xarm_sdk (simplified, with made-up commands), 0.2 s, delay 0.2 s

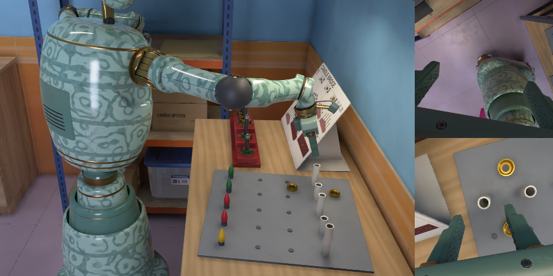R 400 -635 149, 18 -24 -95, -81 -59 0, 53. L 398 262 183, 0 0 -100, 0 -100 0, 110. Base. Camera -768 -1257 849, 65 60 -47, 69 -72 1
right.set_servo_cartesian([400.0, -634.9, 148.7, -179.8, -17.7, -54.0])
right.set_gripper_position(410)
left.set_servo_cartesian([398.4, 261.5, 183.3, 180.0, 0.0, 0.0])
left.set_gripper_position(850)
base.move(0.0, 0.0, 0.0)

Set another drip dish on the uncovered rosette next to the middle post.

right.set_servo_cartesian([399.5, -714.4, 101.6, -179.9, -15.5, -57.4])
left.set_servo_cartesian([398.5, 261.6, 183.1, 180.0, 0.0, 0.0])
